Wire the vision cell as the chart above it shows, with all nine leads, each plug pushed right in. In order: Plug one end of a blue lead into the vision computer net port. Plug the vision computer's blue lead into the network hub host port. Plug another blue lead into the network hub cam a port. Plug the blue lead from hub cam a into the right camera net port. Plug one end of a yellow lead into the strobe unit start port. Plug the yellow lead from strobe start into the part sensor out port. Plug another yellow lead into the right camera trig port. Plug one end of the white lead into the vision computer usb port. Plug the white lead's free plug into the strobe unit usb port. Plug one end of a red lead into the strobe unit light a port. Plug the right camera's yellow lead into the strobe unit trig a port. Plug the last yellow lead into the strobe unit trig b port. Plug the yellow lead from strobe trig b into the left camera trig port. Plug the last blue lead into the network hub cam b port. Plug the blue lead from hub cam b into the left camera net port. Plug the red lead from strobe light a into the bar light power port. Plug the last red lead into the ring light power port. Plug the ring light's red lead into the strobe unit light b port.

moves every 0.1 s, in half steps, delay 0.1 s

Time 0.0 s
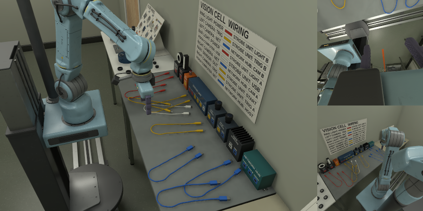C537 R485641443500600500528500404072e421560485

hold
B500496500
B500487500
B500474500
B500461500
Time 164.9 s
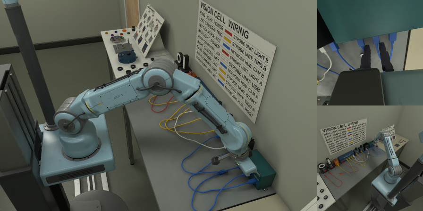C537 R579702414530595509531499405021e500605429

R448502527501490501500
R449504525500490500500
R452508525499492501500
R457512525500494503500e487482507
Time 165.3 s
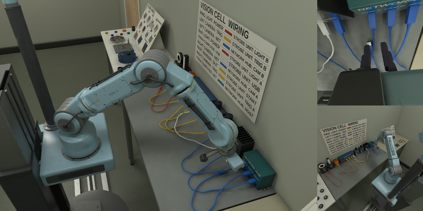C537 R566702420530595511538500407023e493596429

R467516521501496501503
R476516515
R483512511500500500500
R490506507500500500495
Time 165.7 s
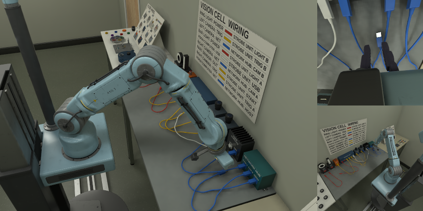C537 R560705424529595512540500408026e492595429

hold
hold
hold
hold
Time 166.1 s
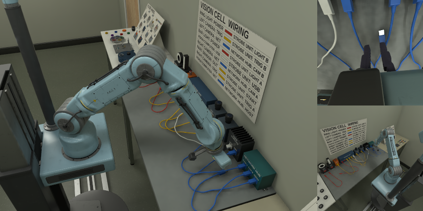C537 R559705424529595512540500408021e492595429

hold
R500502500
R499504501
R499508501
R500512503
R500514503499498501500
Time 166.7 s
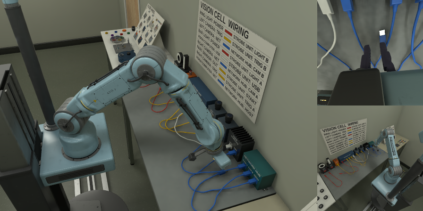C537 R558707425529595512540500408021e492595428

R500516500
R501516499
R501514496
R503510492
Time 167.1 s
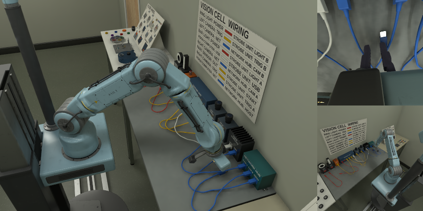C537 R559710425528595512541500409021e494598428

R506504486
R507502482
R506502483
R506502486
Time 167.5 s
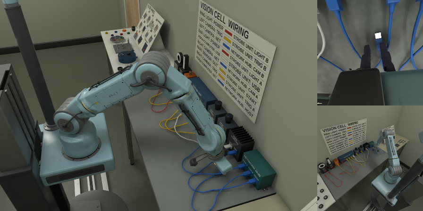C537 R560711421528595512541500409021e495599426

R504500487
R504500490
R503500494
hold
